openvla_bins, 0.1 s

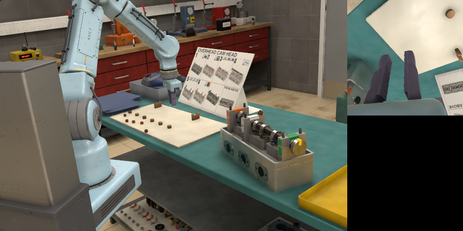R -7 -56 1360, 9 94 32, -31 -28 91, 20. Base. Camera 535, -9 -94 -32

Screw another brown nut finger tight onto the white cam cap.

117 131 136 127 114 123 72 128 128 128
